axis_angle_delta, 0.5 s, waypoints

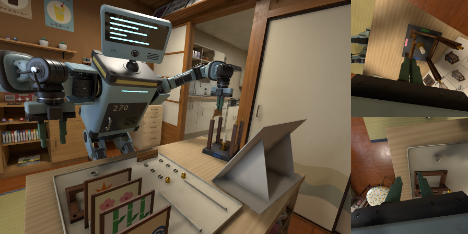R 379 -424 158, 0 0 -100, -2 100 0, 36. L 544 317 249, -1 0 -100, 100 9 -1, 4. Base. Camera 957 -531 360, -64 74 -19, 74 67 9

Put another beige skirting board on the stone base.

right position: 0.0 0.0 0.0
left position: 0.0 0.0 -1.3; rotation: 0.03 -0.06 1.00 0.5; gripper: 0.0
base: 0.0 0.0 0.0
